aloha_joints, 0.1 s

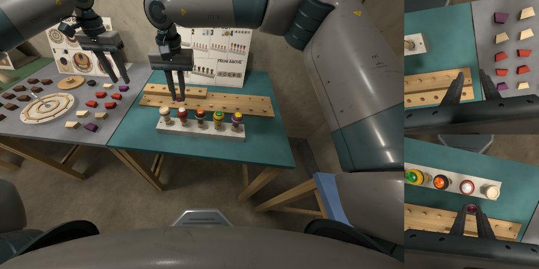R joints 107 4 -94 88 -73 88 -93, 562 91 133, 0 -1 -100, 9 100 -1, 23. L joints 102 47 -86 87 -83 102 -146, 653 340 152, 0 0 -100, 13 99 0, 42. Torso joints 580. Base. Camera 130 2 470, 59 0 -80, 0 -100 0
[1.779, 0.819, -1.509, 1.520, -1.441, 1.786, -2.553, 0.33, 1.876, 0.075, -1.644, 1.528, -1.269, 1.541, -1.617, 0.18, 0.580, 0.000, 0.000, 0.000]

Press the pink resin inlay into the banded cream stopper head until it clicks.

[1.779, 0.818, -1.509, 1.520, -1.441, 1.786, -2.553, 0.33, 1.915, -0.008, -1.628, 1.532, -1.227, 1.524, -1.497, 0.00, 0.580, 0.000, 0.000, 0.000]
